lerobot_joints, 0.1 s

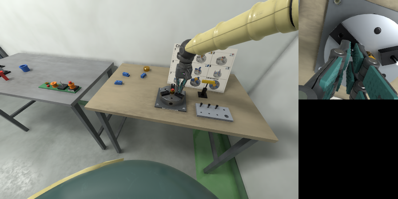R joints 136 -11 53 89 -34 -59 35, 623 291 109, 0 0 -100, -53 85 0, 7. Torso joints 530. Base. Head 44 44. Camera 110 57 522, 52 50 -69, 69 -72 0
{"j1.pos": 135.9, "j2.pos": -11.1, "j3.pos": 53.0, "j4.pos": 89.3, "j5.pos": -33.9, "j6.pos": -58.5, "j7.pos": 35.2, "grip.pos": 6, "t1.pos": 529.8, "forward.pos": 0.0, "left.pos": 0.0, "turn_left.pos": 0.0, "pan.pos": 43.8, "tilt.pos": 43.8}

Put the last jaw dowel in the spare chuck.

{"j1.pos": 135.7, "j2.pos": -11.2, "j3.pos": 52.9, "j4.pos": 89.4, "j5.pos": -33.9, "j6.pos": -58.3, "j7.pos": 35.3, "grip.pos": 0, "t1.pos": 529.7, "forward.pos": 0.0, "left.pos": 0.0, "turn_left.pos": 0.0, "pan.pos": 43.8, "tilt.pos": 43.8}
